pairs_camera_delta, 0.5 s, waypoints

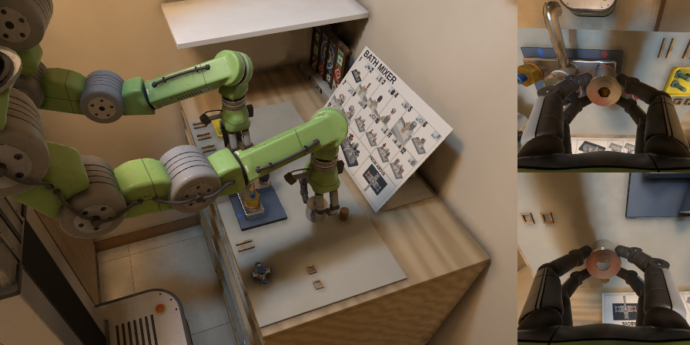R 146 81 1021, 1 69 72, -33 -68 65, 32, tips 20 -24 146, 18 24 146, -18 24 145, -18 -25 146. L -63 -68 1132, 0 70 72, -32 -68 66, 33, tips 19 25 146, 18 -24 146, -18 -24 145, -18 24 145. Base. Camera 896, 0 -69 -72

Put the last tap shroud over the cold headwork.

R: position x=-107 y=-56 z=-20 rotation rx=-0.3 ry=-0.3 rz=+0.3 grip=-15 thumb thumb_x=-1 thumb_y=+13 thumb_z=-4 index index_x=+0 index_y=-20 index_z=-7 middle middle_x=+0 middle_y=-20 middle_z=-7 ring ring_x=+0 ring_y=+21 ring_z=-7 | L: position x=-1 y=+25 z=+27 rotation rx=+0.4 ry=+0.0 rz=-0.6 grip=-15 thumb thumb_x=-1 thumb_y=-13 thumb_z=-4 index index_x=+2 index_y=+21 index_z=-8 middle middle_x=+2 middle_y=+18 middle_z=-6 ring ring_x=+2 ring_y=-21 ring_z=-8 | base forward=+0 left=+0 turn_left=+0.0
